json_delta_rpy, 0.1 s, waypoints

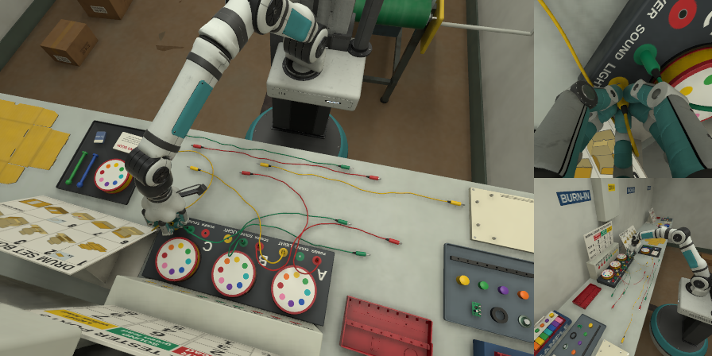R 702 -230 74, 27 -8 -96, 92 -29 28, 14, tips 0 -14 147, 13 -4 147, 9 12 147, -9 13 147, -14 -4 147. Base. Camera 808 116 819, -37 -15 -92, -24 97 -6

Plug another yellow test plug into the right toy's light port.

{"arm": {"position": {"x": 0.4, "y": -0.2, "z": 0.1}, "grip": 0.00, "thumb": {"thumb_x": 0.0, "thumb_y": 0.0, "thumb_z": -1.0}, "index": {"index_x": -6.0, "index_y": 2.0, "index_z": 0.0}, "middle": {"middle_x": -4.0, "middle_y": -5.0, "middle_z": 0.0}, "ring": {"ring_x": 3.0, "ring_y": -5.0, "ring_z": 0.0}, "little": {"little_x": 5.0, "little_y": 2.0, "little_z": 0.0}}, "base": {"forward": -0.1, "left": -0.3, "turn_left": 0.0}}
